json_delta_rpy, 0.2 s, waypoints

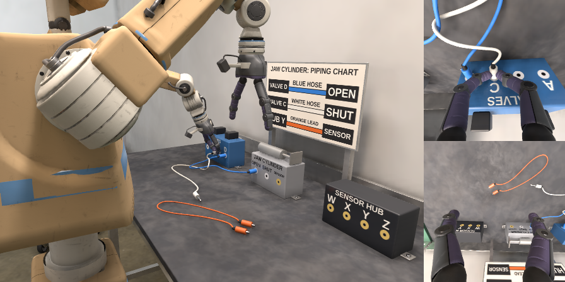R 403 -68 290, 0 0 -100, 0 100 0, 126, tips 0 -74 146, 0 74 147. L 588 423 60, 44 0 -90, 0 100 0, 5, tips 0 10 145, 0 -11 145. Base. Camera -28 -675 426, 46 85 -25, 88 -48 1

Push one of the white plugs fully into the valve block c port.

{"right": {"position": {"x": 0.7, "y": 0.3, "z": -0.3}}, "left": {"position": {"x": 5.8, "y": -0.6, "z": 0.2}, "rotation": {"roll": -0.1, "pitch": -0.6, "yaw": 0.0}, "grip": 0.00, "thumb": {"thumb_x": 0.0, "thumb_y": -22.2, "thumb_z": -12.4}, "index": {"index_x": 0.0, "index_y": 33.8, "index_z": -20.7}}, "base": {"forward": 0.2, "left": 0.0, "turn_left": 0.0}}
